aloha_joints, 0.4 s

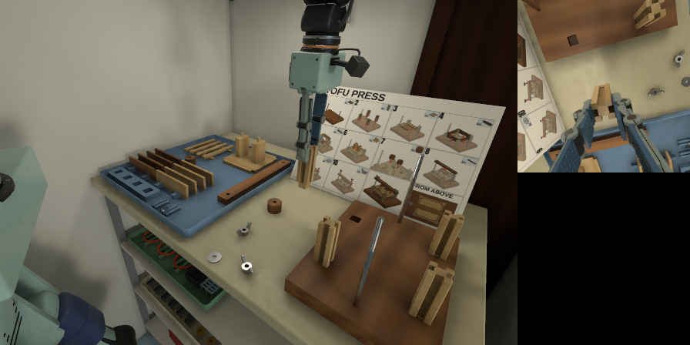R joints 20 37 27 91 -18 57 -99, 569 -6 183, 0 1 -100, -93 -36 -1, 27. Torso joints 405. Base. Camera 232 -384 382, 45 77 -46, 87 -49 2
[0.344, 0.651, 0.466, 1.580, -0.318, 0.986, -1.725, 0.20, 0.405, 0.000, 0.000, 0.000]

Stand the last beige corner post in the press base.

[0.387, 0.848, 0.433, 1.266, -0.346, 1.099, -1.869, 0.10, 0.405, 0.000, 0.000, 0.000]
